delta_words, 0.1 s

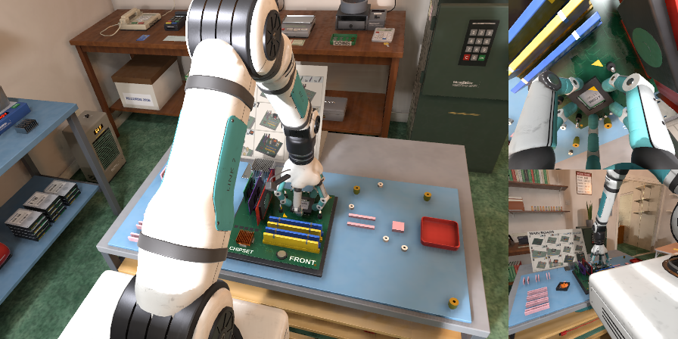R 55 741 715, 0 100 0, 30 0 95, 58, tips 0 -38 146, 34 -11 145, 21 29 146, -21 29 145, -34 -11 145. Base. Camera 792, -7 65 75, 100 10 0

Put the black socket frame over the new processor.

R down 4 close 16t500504499i498501499m499496499r500496499l503501499 B500500500
